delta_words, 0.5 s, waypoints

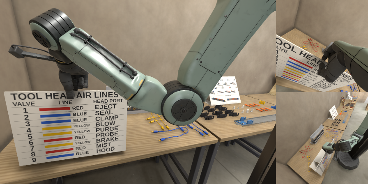R -237 188 448, -4 100 8, -15 -9 99, 0, tips 22 45 128, 25 62 131, 8 54 76, -14 52 67. Base. Camera 491, 2 32 95, 100 -6 0

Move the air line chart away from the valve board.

R left 96 down 12 near 42 ccw 2t502510495i502491494m500500500r500500500 B500500500
